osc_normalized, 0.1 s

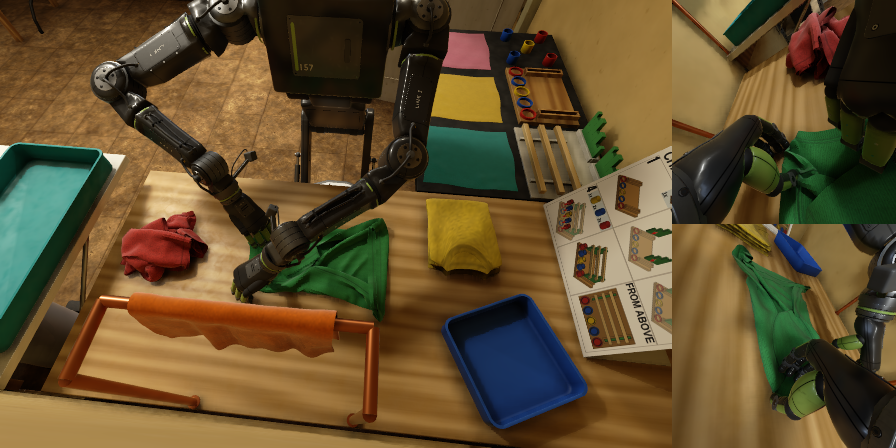R 398 -151 17, 0 1 -100, 58 81 1, 34, tips 15 23 124, 21 71 125, 4 72 125, -13 69 122, -27 71 110. L 546 -132 17, 0 0 -100, -41 91 0, 34, tips 15 -22 124, 21 -71 125, 4 -72 125, -13 -69 122, -28 -71 109. Base. Camera 830 92 812, -51 -5 -86, -10 100 0

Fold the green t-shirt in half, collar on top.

[0.000, 0.000, 0.000, 0.000, 0.000, 0.000, 0.45, 0.001, 0.052, -0.007, 0.000, -0.035, -0.004, 0.000, -0.020, -0.006, 0.000, -0.008, 0.000, -0.002, -0.002, -0.006, 0.000, 0.000, 0.000, 0.000, 0.000, 0.000, 0.87, 0.000, -0.032, -0.012, 0.000, 0.017, -0.006, 0.000, 0.008, 0.000, 0.000, 0.000, 0.000, 0.000, 0.000, 0.000, 0.000, 0.000, 0.000]
